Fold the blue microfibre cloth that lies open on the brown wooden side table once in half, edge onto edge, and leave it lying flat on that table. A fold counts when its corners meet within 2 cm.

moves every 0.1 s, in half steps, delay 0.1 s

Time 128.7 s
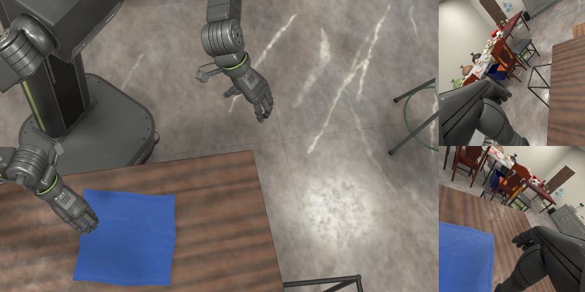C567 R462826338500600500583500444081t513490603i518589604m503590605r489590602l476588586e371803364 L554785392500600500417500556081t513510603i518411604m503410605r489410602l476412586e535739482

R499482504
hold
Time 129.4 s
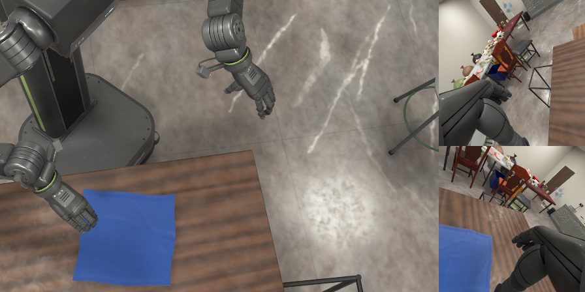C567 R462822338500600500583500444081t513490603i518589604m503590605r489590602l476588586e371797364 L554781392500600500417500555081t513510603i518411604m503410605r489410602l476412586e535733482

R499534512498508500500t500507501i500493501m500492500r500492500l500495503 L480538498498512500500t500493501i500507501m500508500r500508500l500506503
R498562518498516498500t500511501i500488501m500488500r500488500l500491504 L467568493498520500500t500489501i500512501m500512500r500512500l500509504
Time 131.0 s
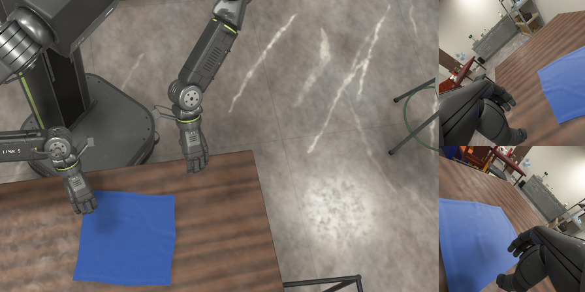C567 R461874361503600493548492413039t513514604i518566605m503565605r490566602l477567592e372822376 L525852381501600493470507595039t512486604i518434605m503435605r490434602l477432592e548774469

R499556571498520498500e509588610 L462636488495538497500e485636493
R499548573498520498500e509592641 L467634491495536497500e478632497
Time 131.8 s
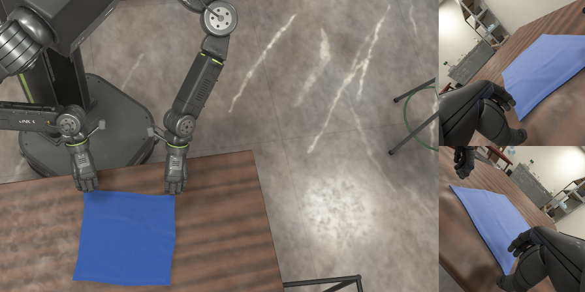C567 R461887379503599490532490406040t513513604i518566605m503565605r490566602l477567592e375843409 L516887378500599489502511599040t512487604i518434605m503435605r490434602l477432592e542809467

L500500502500500500500
hold
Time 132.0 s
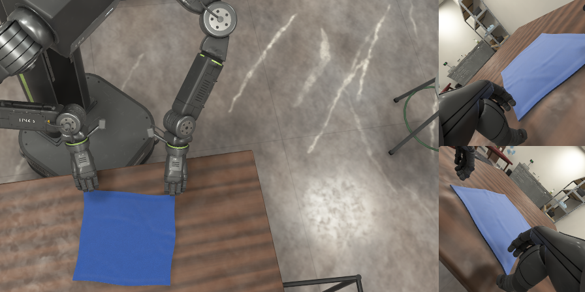C567 R461887379503599490532490406040t513513604i518566605m503565605r490566602l477567592e375843411 L516887378500599489503511599040t512487604i518434605m503435605r490434602l477432592e541810467

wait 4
R499498504
L499496504
hold
R500498502
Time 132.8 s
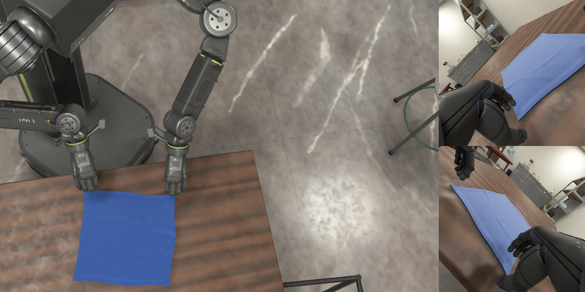C567 R461887379503599490532490406040t513513604i518566605m503565605r490566602l477567592e375843411 L516887378500599489502511599040t512487604i518434605m503435605r490434602l477432592e541810467

L500498502
hold
hold
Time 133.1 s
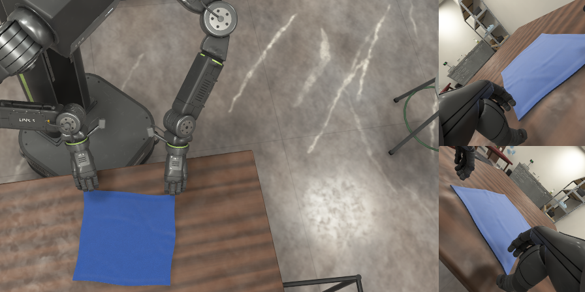C567 R461887379503599490532490406040t513513604i518566605m503565605r490566602l477567592e375843411 L516887378500599489502511599040t512487604i518434605m503435605r490434602l477432592e541809467

R498502491500506500500 L498504491
R497508483500510500500e510508519 L498510481
R496520472500516500500e519516537 L496520471
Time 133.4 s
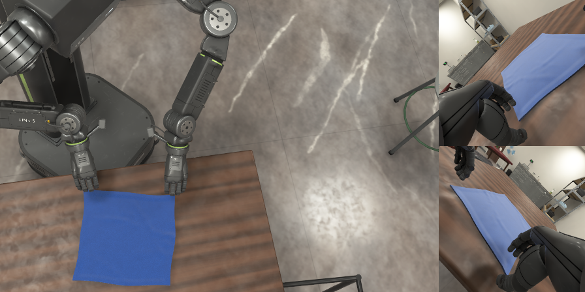C567 R461887379503599490531490406040t513513604i518566605m503565605r490566602l477567592e376843411 L516887378500599489502511599040t512487604i518434605m503435605r490434602l477432592e541809467

R496528471500518500500e526522551 L497528467
R498536473498520500500e532526560 L498534471
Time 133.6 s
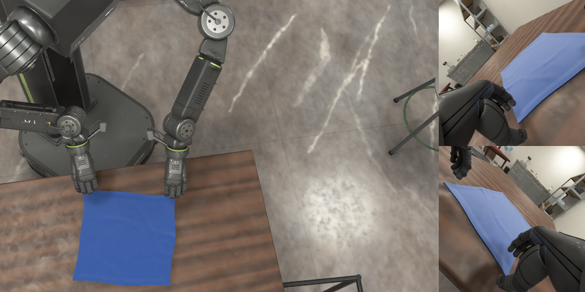C567 R460888377503599490528490404040t513513604i518566605m503565605r490566602l477567592e377844413 L516888375500599490503510599040t512487604i518434605m503435605r490434602l477432592e539810464

R498536481498518500500e536524563 L499534477498502500500e468528479
R498532489498516500500e535520559 L499532487e473530490
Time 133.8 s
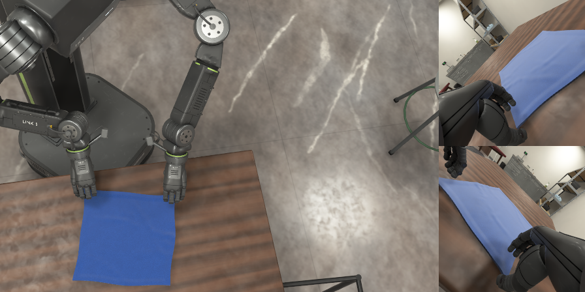C567 R460891374502599490522490403040t513513604i518566605m503565605r490566602l477567592e379846417 L516891373500599490503510599040t512487604i518434605m503435605r490434602l477432592e536811461

R498526498500512500500e529514547 L499526494e480528498
R498516500e518510530 L498516500e488520499
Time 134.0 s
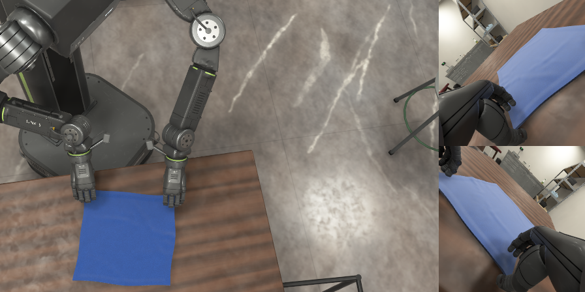C567 R460894373502599490518490402040t513513604i518566605m503565605r490566602l477567592e382848422 L516894371500599489503511599040t512487604i518434605m503435605r490434602l477432592e534813460

R500508502e509504514 Le494510501
L500502502
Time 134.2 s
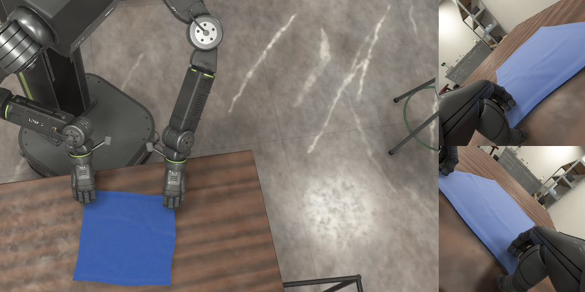C567 R460896372502599490515490402040t513513604i518566605m503565605r490566602l477567592e384849426 L516896371500599489504511599040t512487604i518434605m503435605r490434602l477432592e533815460

Rt500500501
Lt501501500
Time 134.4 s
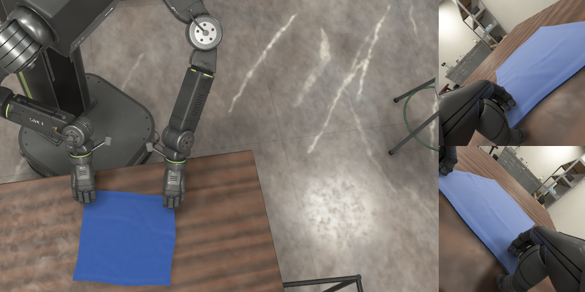C567 R460896372502599490515490402040t513513604i518566605m503565605r490566602l477567592e384849426 L516896371500599489504511599039t512487604i518434605m503435605r490434602l477432592e532816460

Lt501501501
Rt500505500i500495500m500495500r500495500l500495500 Lt501496500i500505500m500504500r500505500l500504500
hold
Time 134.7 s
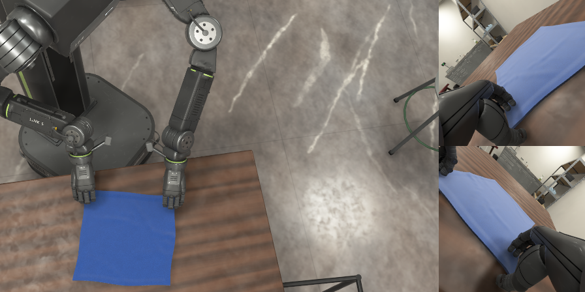C567 R460896372502599490515490402039t513514605i518566605m503565605r490566602l477567592e384849426 L516896371500599489503511599039t512487604i518434605m503435605r490434602l477432592e532816460

Ri500495500m500495500r500495500l500495500 Lt501496500m500504500r500505500l500504500
Rt500505500i500495500m500496500r500495500l500496500 Lt501496500i500504500m500504500r500505500l500504500
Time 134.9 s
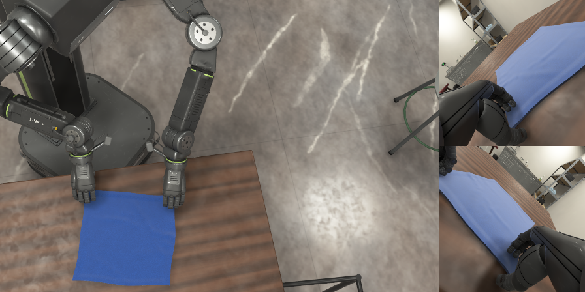C567 R460896373502600490515490402036t512514605i518562605m503562605r490563602l477564592e384849426 L516896371500599489503511599036t512486604i518438605m503437605r490437602l477435592e532816460

Rm500497500 Lt501496500i500504500m500504500l500504500
Rt500505500r500498500 Lt500496500
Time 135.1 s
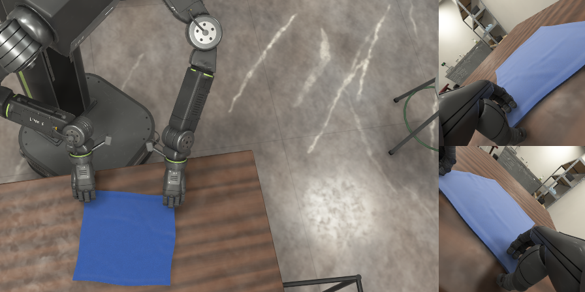C567 R460896373502600490515490402033t512515605i518560605m503560605r490560602l477562592e384849426 L516896371500599489503511599033t512485604i518439605m503439605r490440602l477437592e532816460

Rt500503500r500498500l500498500 Lt500495500l500502500
Rt501508499i500496500m500498500r500494500l500494500
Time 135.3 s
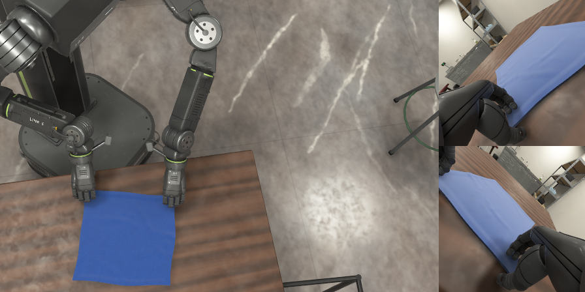C567 R460896373502600490515490402030t512515605i518558605m503558605r490558602l476560592e384849426 L516896371500599489503511599029t512484604i518442605m503442605r490442602l477440592e532816460

Rt501513497i500493498m500497499l500494500 Lt501498500r500503500l500503500
Rt501518496i500491498m500495499r500495500l501495500 Lt501493499i500503500m500502500r500506500l500506500
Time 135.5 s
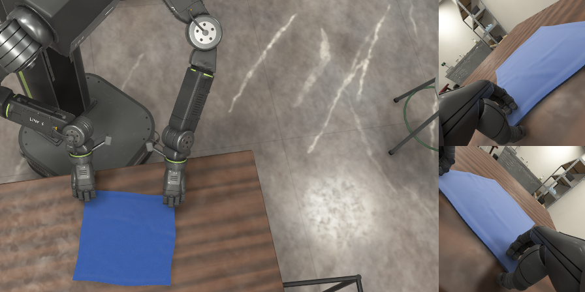C567 R460896373502600490515490402027t513517605i518556606m503557605r490555602l476557592e384849426 L516896371500599489503511599027t512482604i518443605m503442605r490442602l477440592e532816460

Rt500501500i500503500m500501500r500504500l501504500 Lt501488498i500506499m500503500
Ri500507501 Lt501485496i500508498m500504499l500504500
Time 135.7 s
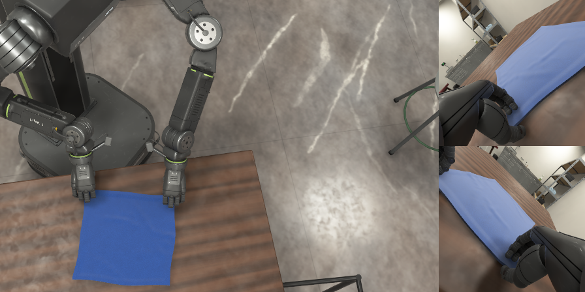C567 R460897372502599490515490402012t513529602i518551604m503555604r490552602l477554592e384849426 L516896371500599489503511599024t513480604i518444605m503443605r490446602l477444592e533816460

Rt499491502i500509501m500504501l500505500 Lt500501500i500497500m500499500r500495500l500495500
Ri500506501m500503501 Lt500506502i500494501m500497501
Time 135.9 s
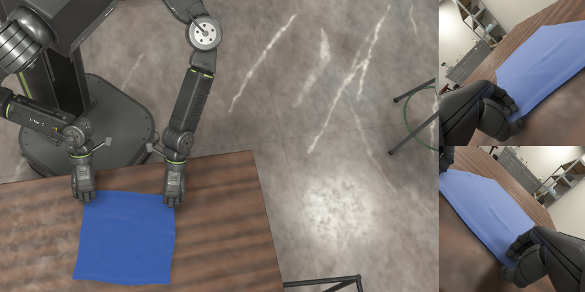C567 R460896372502599490515490402019t513524604i518556605m503557605r490557602l477558592e384849426 L516897371500599489504511599011t513471602i518449604m503445604r490448602l477446592e532816460

Rt500495501 Lt499508503l500495500
Rt500496501i500501500 Lm500497501
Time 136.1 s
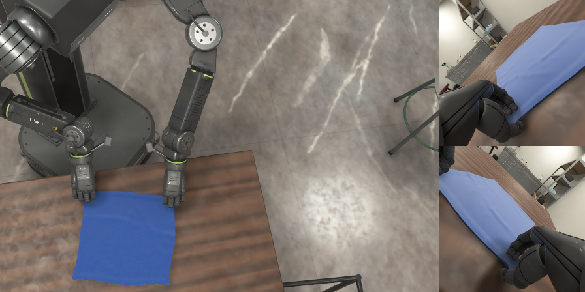C567 R460896372502599490515490402024t513523604i518560605m503558605r490558602l477559592e384849426 L516896371500599489504511599020t513476604i518443605m503443605r490443602l477441592e532816460

Rt500503501i500495500m500495500r500494500l500495500 Lt500497500i500504500m500505500r500505500l500505500
Ri500494500 Lt500496500
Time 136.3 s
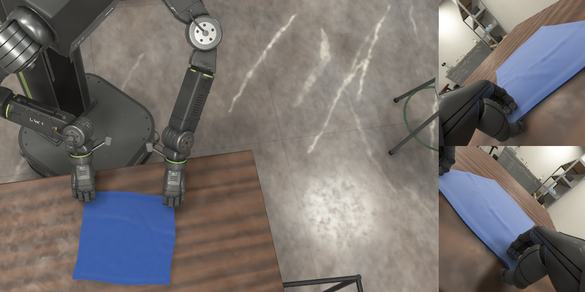C567 R460896372502599490515490402025t513522604i518560605m503559605r490558602l477559592e384849426 L516896371500599489503511599022t513476604i518442605m503442606r490442602l477440592e532816460

Rt500504500m500494500r500494500l500495500 Lt500495500i500505500r500506500l500505500
Rt500506500i500494500m500495500l500496500 Li500505500m500504500r500504500l500504500
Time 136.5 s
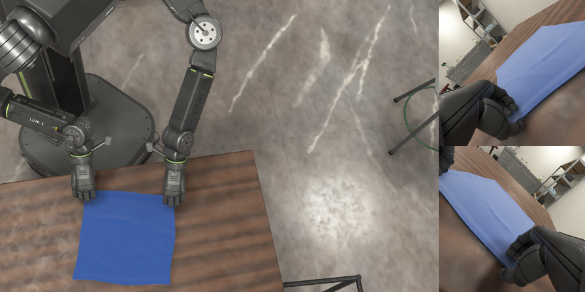C567 R460896373502599490515490402019t513523605i518556606m503555605r490553603l477555592e384849426 L516896371500599489503511599016t513474604i518446605m503446605r490446602l477445592e532816460

Rt500505498i500497499m500499499r500496500l500495500 Lt500498499i500501499m500502499r500505500l500505500
Rt501511497i500495498m500497499l500495500 Lt501492498i500504499m500504499r500505500l500505500
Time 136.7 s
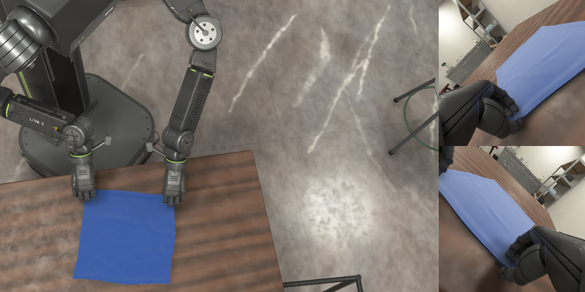C567 R460896373502599490515490402014t513526605i518553606m503552606r490551603l477553592e384849426 L516896371500599489503511599012t513473604i518448605m503447606r490449602l476447592e532816460

Rt501515495i500492497m500495498r500496500l500496500 Lt501486495i500507498m500505498l501505500
Rt501513496
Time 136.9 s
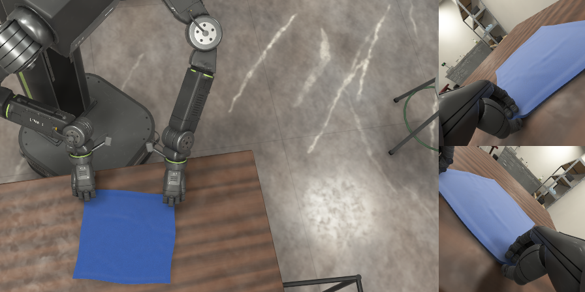C567 R460896372502599490515490402008t513531603i518551604m503552605r490549603l477550592e384849426 L516896371500599489503511599007t513469603i518449604m503449605r490452602l476450592e532816460

hold
Lr500501500
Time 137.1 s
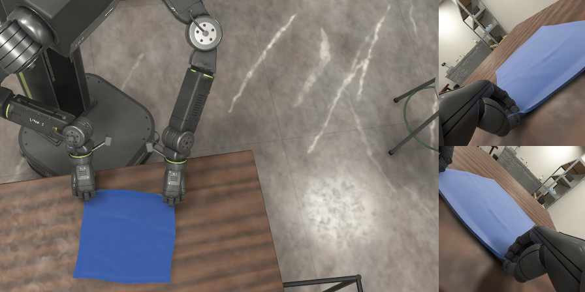C567 R460896372502599490515490402001t514535602i518549604m503549604r490547603l477548592e384849426 L516896371500599489503511599000t513464602i518451605m503451604r490453602l477452592e532816460

R498494502498500500500l500499500 L499494504502498500500m500502500
R497484503494500499500r500499500 L499484506t501494498i499505498r500501500
R496472511490500498500i499495499 L495470513504496501500m500503499r500501500
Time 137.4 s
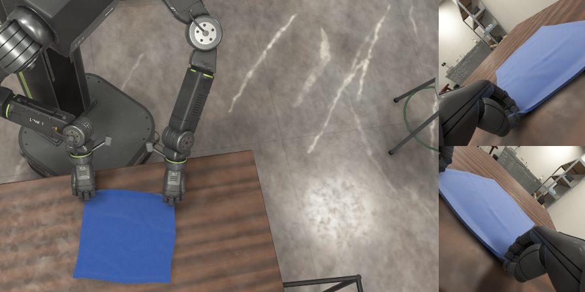C567 R460896372502599490515490402001t514535602i518549604m503549604r490547603l477548592e384849426 L516896371500599489503511599000t513464602i518451605m503452604r490454602l477453592e532816460

R493460521486500497500t500507498 L493458525506494501500t501493498i499506498r500501500l500501500
R489452534484498499500m500498500 L486452544510492502500
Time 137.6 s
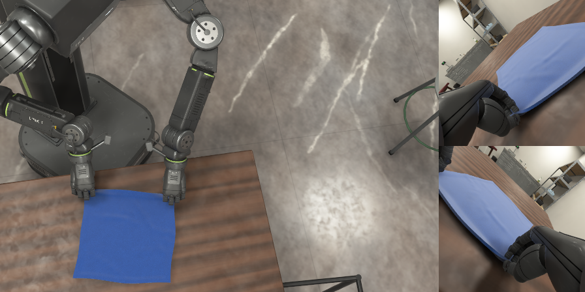C567 R460895373502599488515487402001t514535602i518549604m503549604r490546603l477548592e384848427 L516895371500600490502510599000t513464602i517451604m503452604r490454602l477453592e534815461

R484450548480498498500t501508497i500494498r500499500l500499500 L482448564512488501500r500501500
R479452561478498497500t501508497m500497499 L477450579512488501500
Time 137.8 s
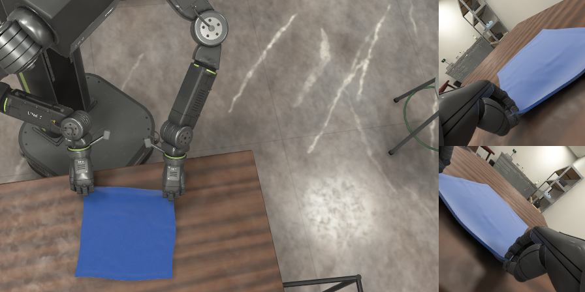C567 R459891375503599483515483403000t513536602i517549605m503549604r490546603l477547592e382847430 L515891374500600492500508600000t513463602i517451605m503452604r490455602l477453592e537813463

R475458568477498495500t501509497i500493498r500499500e460460551 L472454590514486501500i500507498m500503499l500501500
R474464572477498495500l500499500 L473462597514486501500t501493497
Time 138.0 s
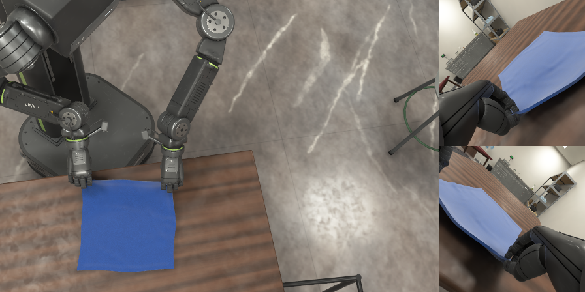C567 R458887379504597478515477404000t513536603i518549605m503548605r490545603l476547592e379844434 L513887380500600496496504600000t513463602i517451605m503452604r490455602l477453592e540811467

R474470574476498497500 L470470600516486501500
R474476572478498497500m500497499r500499500l500499500 L471474596516486501500r500501500
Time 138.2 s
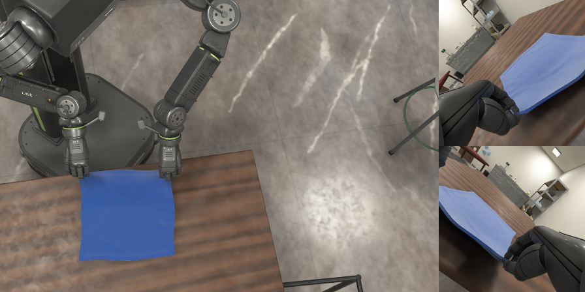C567 R455884384505596471515471406000t514536603i518549605m503548604r490545603l476546592e376841438 L511883388500600499492501600000t513463602i517451605m503453604r490455602l477454592e544810471

R476482566480498498500i499492497 L472480590514488501500
R478486557482498496500 L477484579512490501500t501492497
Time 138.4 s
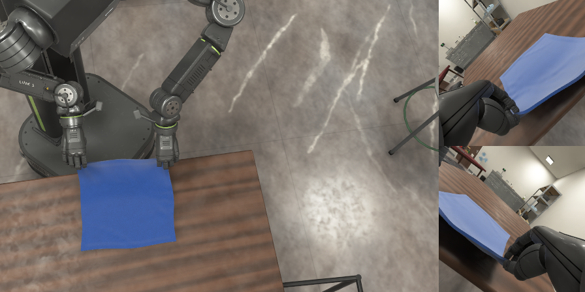C567 R453881390506594465515465408000t514536603i518549605m503548604r490545603l476546592e373837442 L509881396499600503488497599000t513464602i518451605m503453604r490456602l477454592e546809475

R482490547486498497500m501496499 L482490564510492502500
R487494534490498498500t501509496r500499500 L486492544508494502500
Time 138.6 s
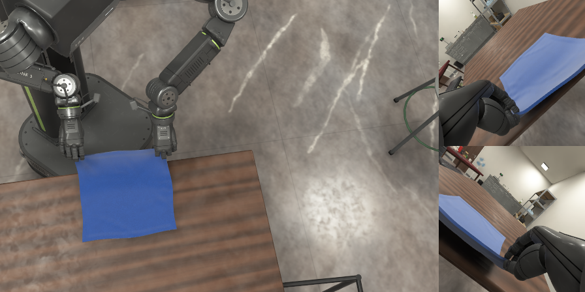C567 R452880395507592460516460410000t513536603i517549605m503548605r490544603l476546592e371834445 L507880402499600506485494599000t513464602i518451605m503453604r490456602l477454592e548808479

Rl501499500 L491496525i500507498
L496498511
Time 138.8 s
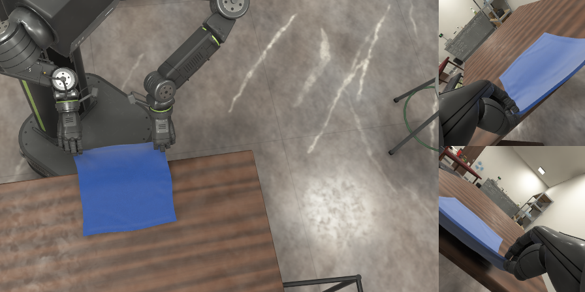C567 R450879398507590457516457411000t513536603i517549605m503548605r490544603l476545592e370832446 L506879407498600509483491598000t513464602i518451605m503453604r490456602l477454592e549808481

hold
Lm500503499l500501500
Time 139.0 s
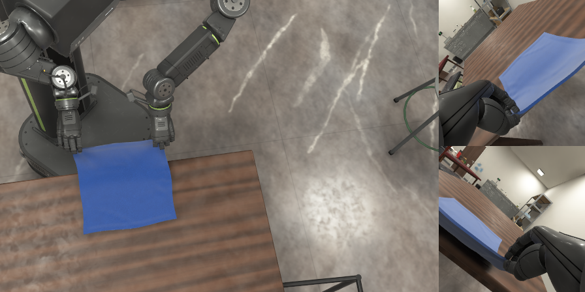C567 R450879399508590456516456412000t513536603i517549605m504547605r490543603l477545592e369831447 L505879408498600509483490598000t513464602i518451605m503453604r490456602l477454592e549808481

hold
R500498498 L498500500
R503496484504500501500 L503498486
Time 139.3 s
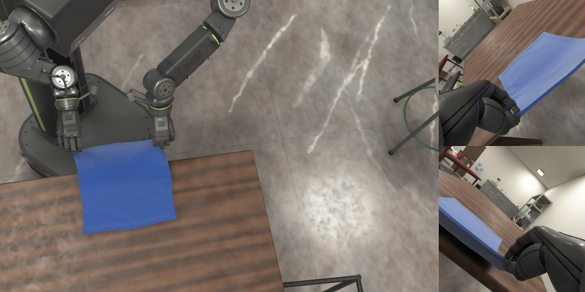C567 R450879399508590456516456412000t513536603i517549605m504547605r490543603l477545592e369831447 L505879408498600510483490598000t513464602i518452605m503453604r490456602l477455592e549808481

R507494467508500502500 L506496471r500501500
R512492443512500503500 L511492447498498500500
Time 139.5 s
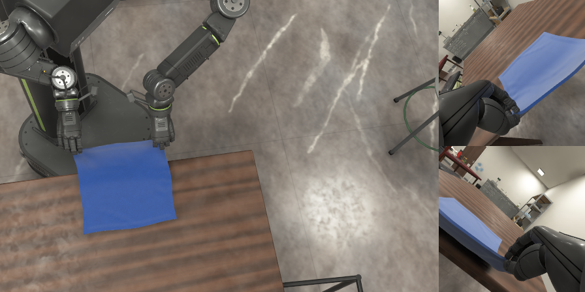C567 R450879397507590457516457411000t513536603i517549605m504547605r490543603l477544592e370831447 L505879407498599510483490598000t513464602i518452605m503453604r490456602l477455592e549808481

R517492422516498503500e516536456 L516492428496498499500
R522492405520498502500e524546438 L519492410494498499500
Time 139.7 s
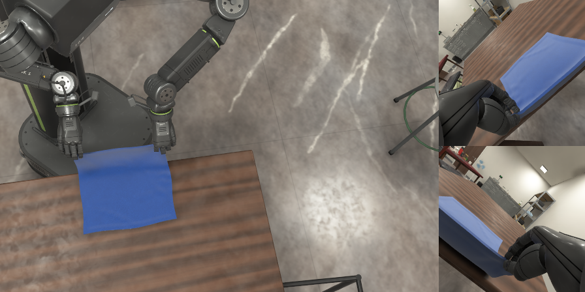C567 R452879391506592462517461409000t513536603i517549605m504547605r490543603l477544592e371835444 L507878401498600509482491598000t513464602i518452605m503453604r490457602l477455592e547807476

R525494393524498503500e530554418 L524496399494498499500
R526498387524498503500e545558426 L525500393492498498500
